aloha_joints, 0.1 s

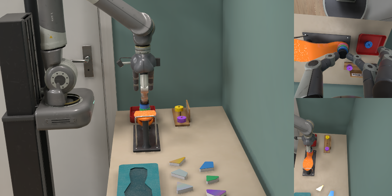R joints -3 -8 -4 135 -18 63 -108, 378 -5 145, -2 0 -100, -2 100 0, 20, tips 0 -23 175, 30 107 169, 0 20 177, -30 108 169. Torso joints 656. Camera 374 -1842 755, 1 95 -32, 100 -2 -4
[-0.056, -0.135, -0.067, 2.361, -0.309, 1.091, -1.885, 0.13, 0.000, -0.023, 0.175, 0.030, 0.107, 0.169, 0.000, 0.020, 0.177, -0.030, 0.108, 0.169, 0.656]

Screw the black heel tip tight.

[-0.027, -0.135, -0.044, 2.360, -0.298, 1.091, -1.566, 0.01, 0.000, -0.019, 0.174, 0.030, 0.108, 0.169, 0.000, 0.015, 0.176, -0.030, 0.108, 0.169, 0.656]
